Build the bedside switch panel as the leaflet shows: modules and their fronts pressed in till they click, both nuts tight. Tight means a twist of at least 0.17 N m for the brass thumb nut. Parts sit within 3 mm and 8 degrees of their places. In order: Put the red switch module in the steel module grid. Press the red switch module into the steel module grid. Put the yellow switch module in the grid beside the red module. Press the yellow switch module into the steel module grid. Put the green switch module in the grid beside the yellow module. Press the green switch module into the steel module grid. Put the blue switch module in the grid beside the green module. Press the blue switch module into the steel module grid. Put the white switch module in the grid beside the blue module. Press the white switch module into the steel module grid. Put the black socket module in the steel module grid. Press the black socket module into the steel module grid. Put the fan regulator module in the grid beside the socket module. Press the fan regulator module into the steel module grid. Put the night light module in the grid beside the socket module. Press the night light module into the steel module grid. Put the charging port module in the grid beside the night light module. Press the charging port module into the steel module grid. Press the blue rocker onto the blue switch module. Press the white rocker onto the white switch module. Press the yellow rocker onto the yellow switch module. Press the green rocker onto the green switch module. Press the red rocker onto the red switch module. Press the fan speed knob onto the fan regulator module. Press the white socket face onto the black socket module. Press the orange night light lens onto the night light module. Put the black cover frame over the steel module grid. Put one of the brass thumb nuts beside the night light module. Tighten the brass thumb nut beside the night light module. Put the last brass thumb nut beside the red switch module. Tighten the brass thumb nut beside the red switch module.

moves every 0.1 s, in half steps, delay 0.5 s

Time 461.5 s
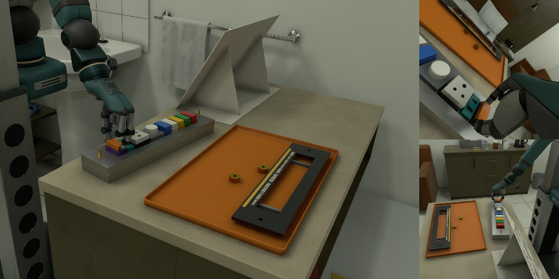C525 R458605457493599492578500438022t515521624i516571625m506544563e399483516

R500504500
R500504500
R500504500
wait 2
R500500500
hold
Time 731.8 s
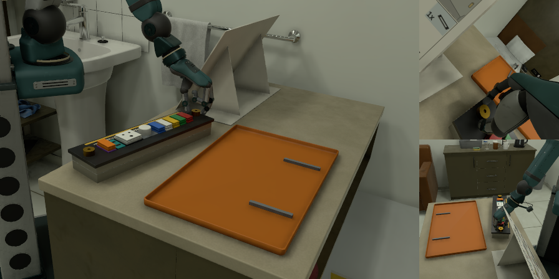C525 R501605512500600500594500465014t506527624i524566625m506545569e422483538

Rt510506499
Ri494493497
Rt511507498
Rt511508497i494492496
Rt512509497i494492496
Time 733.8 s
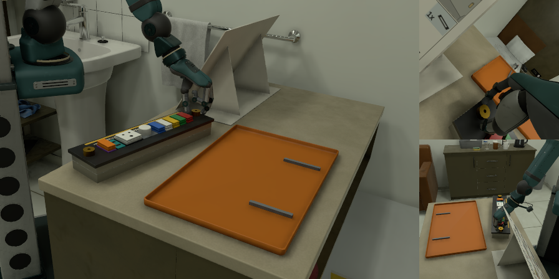C525 R501605512500600500594500466011t503528624i527564625m506545569e422483538

Rt510506499i495492497
Rt511507498i494492496
Rt512507497i494492496
Rt512508497i494491496
Rt512509497i495490496
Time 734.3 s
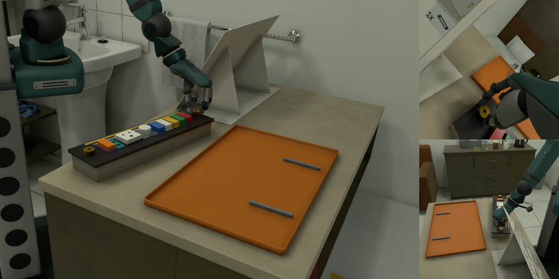C525 R501605512500600500594500465001t502536624i528559625m506545569e422483538

Ri495489497
Rt509512497
Rt504499500i498500500
Rt502497500i499503500
Rt502495499i500505499
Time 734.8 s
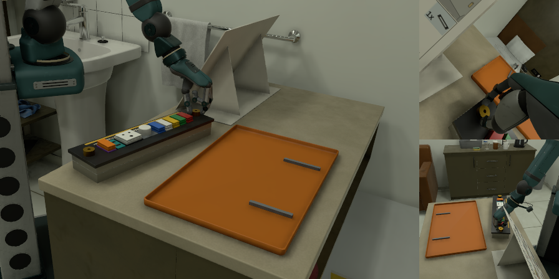C525 R501605512500600500594500466007t509531624i521562625m506545569e422483538

Rt499497499i501503499
Rt492499500i507501500
Rt486503500i512497500
Rt485507500i513493500
Rt491508500i508492500
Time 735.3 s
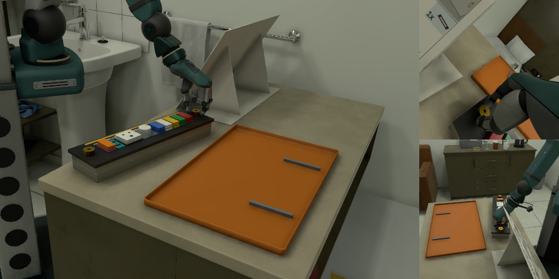C525 R501605512500600500594500466012t515528625i515565625m506545569e422483538

Rt500510500i501491499
Rt507511499i495489497
Rt510511499i494489497
Rt510506499i495492497
Ri495493497
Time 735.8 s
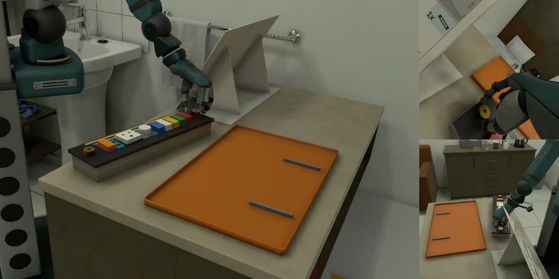C525 R501605512500600500594500466011t503529624i527564625m506545569e422483538

Rt510506499i494493497
Rt511507498
Rt511508497i494492496
Rt512509496i495491496
Rt512510496i495491496
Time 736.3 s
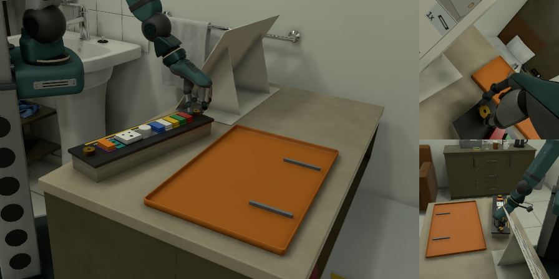C525 R501605512500600500594500465000t503536624i527558625m506545569e422483538

Ri496490497
hold
Rt503499500i498502500
Rt502496500i499505500
Rt501496500
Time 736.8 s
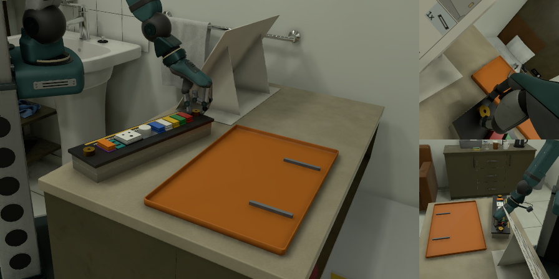C525 R501605512500600500594500466008t510531624i520562625m506545569e422483538

Rt495498500i504503500
Rt488501500i511498500
Rt485506500i515494500
Rt489508500i511492500
Rt497509500i504492499
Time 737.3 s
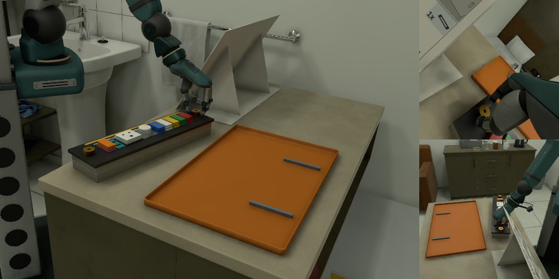C525 R501605512500600500594500466013t516527624i515566625m506545569e422483538

Rt505511499i497490498
Rt509512498i493489496
Rt510507499i494492497
hold
Rt510506499i495492497
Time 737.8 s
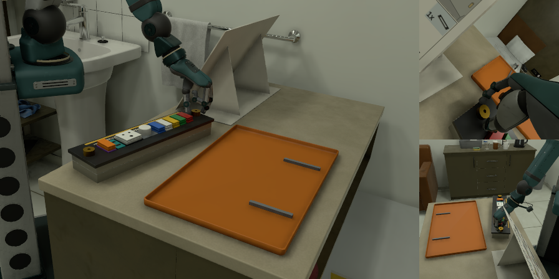C525 R501605512500600500594500465006t500532624i530561625m506545569e422483538

Rt511507498i495493497
Rt512508497i494492496
Rt512509497i494492496
Rt512510497i494491496
Rt511511496i495490496
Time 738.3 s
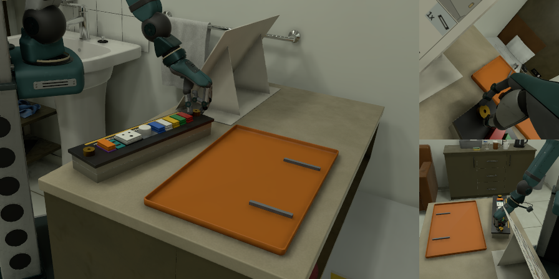C525 R501605512500600500594500465002t503535624i527558625m506545569e422483538

hold
Rt504500499i498501500
Rt502497500i499504500
Rt501496500i499505500
Rt497497500i502503500
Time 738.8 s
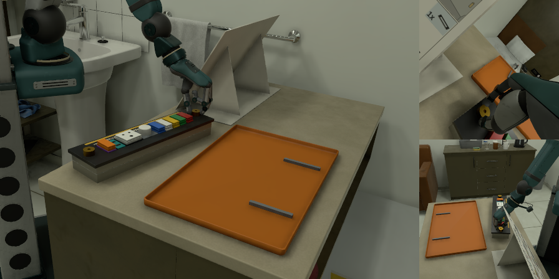C525 R501605512500600500594500466009t511530624i518563625m506545569e422483538

Rt490500500i508500500
Rt485505500i513496500
Rt486508500i513493500
Rt493508500i507492500
Rt502510499i499491498
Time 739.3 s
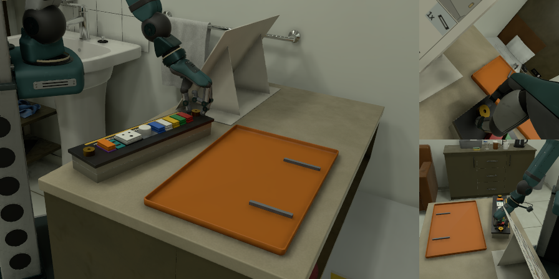C525 R501605512500600500594500465015t516526624i515567625m506545569e422483538

Rt508511499i494489497
Rt509511499i494489497
Rt510506500i495492498
Rt510506499i495492497
Rt511506498i495492496
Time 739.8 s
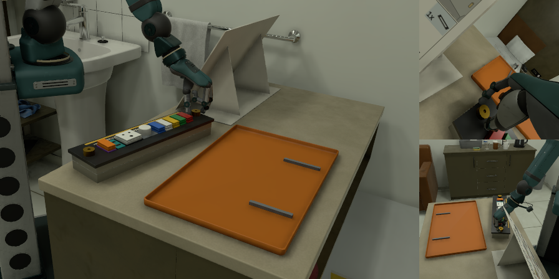C525 R501605512500600500594500465004t499533624i530560625m506545569e422483538

Rt511507497i494492496
Rt512508497i494492496
Rt512510497i494491496
Rt511511497i495490497
Rt510512496
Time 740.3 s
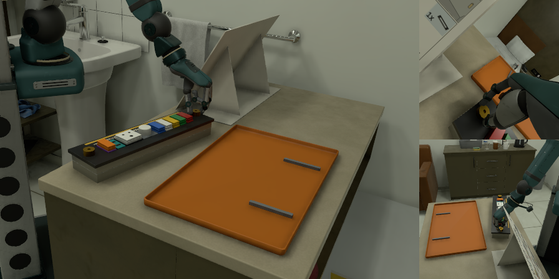C525 R501605512500600500594500465003t503534625i526559625m506545569e422483538

hold
Rt503498500i499502500
Rt502495500i499505500
Rt500496500i500504500
Rt494499499i506502499
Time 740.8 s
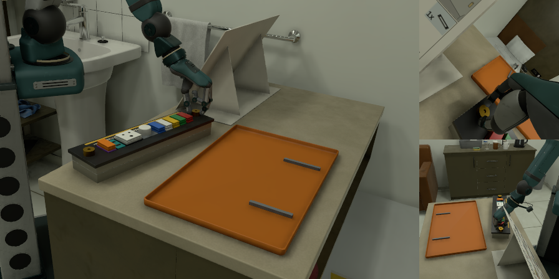C525 R501605512500600500594500466009t512530624i516563625m506545569e422483538

Rt488503500i512498500
Rt485507500i514494500
Rt490508500i510492500
Rt498509500i502491499
Rt506511499i495489497
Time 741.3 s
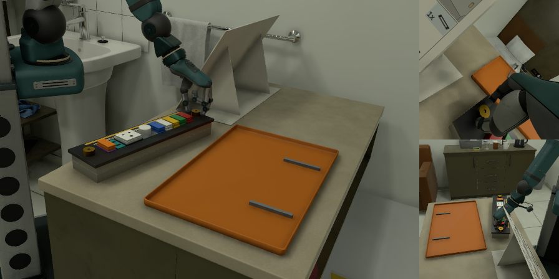C525 R501605512500600500594500466016t515526624i515567625m506545569e422483538

Rt509511498i493489496
Rt510506499i494492497
Rt510506499
Rt511506499i495492497
Rt511507498i495492496
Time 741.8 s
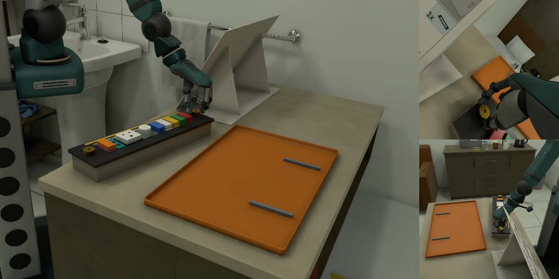C525 R501605512500600500594500466004t500534624i530559625m506545569e422483538

Rt511508497i494492496
Rt511509497i494491496
Rt511510497i495490497
Ri497489497
Rt508512496
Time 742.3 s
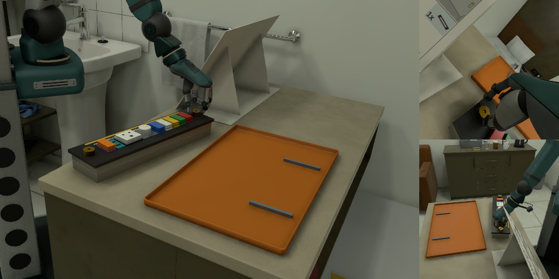C525 R501605512500600500594500466004t505534624i525560625m506545569e422483538

Rt503499500i498501500
Rt502496500i498504500
Rt502496500i499505500
R500500500t496497499i503503499
Rt490500499i510499499
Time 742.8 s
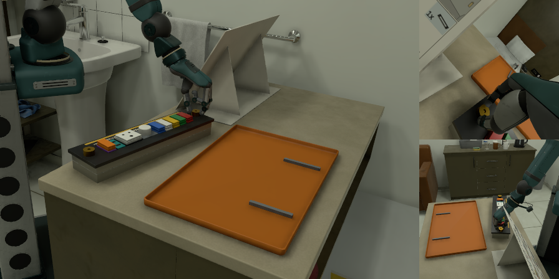C525 R501605512500600500594500465009t514530624i517563625m506545569e422483538

Rt485505500i514495500
Rt487507500i512493500
Rt494509500i505492500
Rt503510499i497490498
Rt509512499i494489497
